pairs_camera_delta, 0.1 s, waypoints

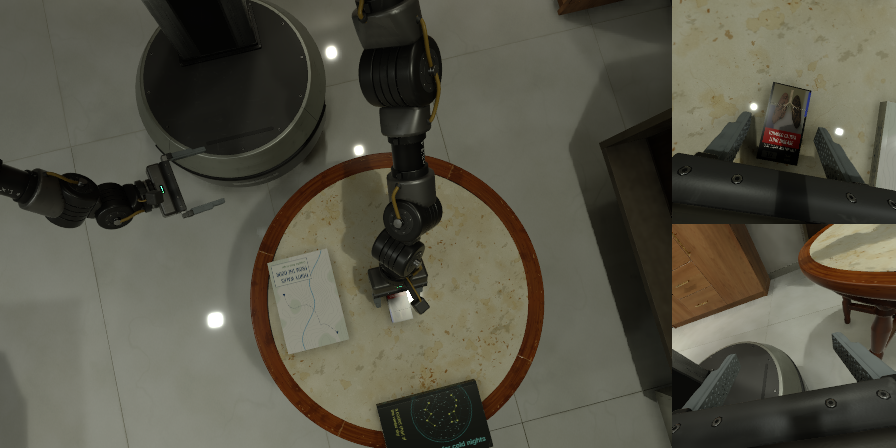R -282 -106 1028, 85 -33 42, 34 94 6, 110. L 133 158 1002, 10 53 84, -97 24 -3, 76. Camera 1492, 1 -11 -99

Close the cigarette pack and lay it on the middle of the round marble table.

R: position x=+0 y=+0 z=-1 | L: position x=-7 y=-36 z=-54 rotation rx=-0.2 ry=+0.0 rz=-0.1 grip=+9
